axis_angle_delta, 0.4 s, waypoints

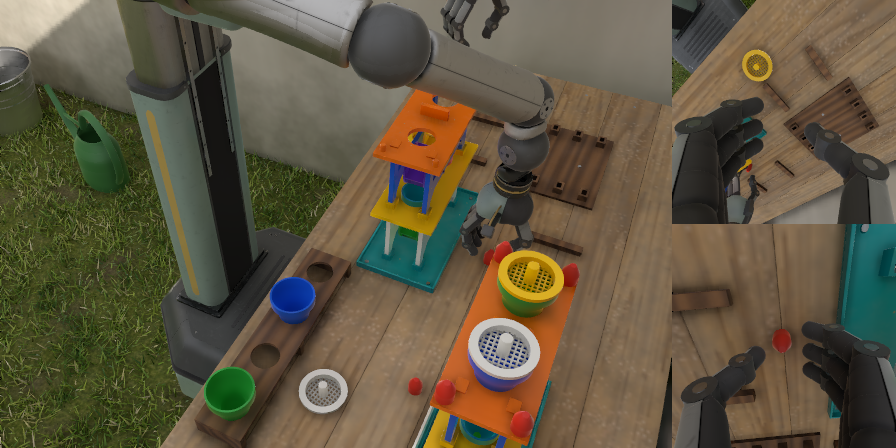R 567 -53 46, -5 0 -100, -100 0 5, 36, tips 0 -28 145, 23 26 146, 0 26 147, -23 26 147. L 400 257 263, 0 0 -100, 70 72 0, 40, tips 0 29 145, 23 -28 147, 0 -28 147, -23 -28 147. Base. Camera 679 -890 943, -31 62 -72, 90 44 -1

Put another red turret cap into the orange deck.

right position: 0.0 -0.1 -2.6; rotation: 0.99 -0.07 0.12 0.2; gripper: 3.6; thumb: 0.0 0.0 0.0; index: 0.0 0.0 0.0; middle: 0.0 0.0 -0.1; ring: 0.0 0.0 0.0
left position: 0.0 0.0 0.0; gripper: 4.1; thumb: 0.0 0.0 0.0; index: 0.0 0.0 0.0; middle: 0.0 -0.1 0.0; ring: 0.0 0.0 0.0
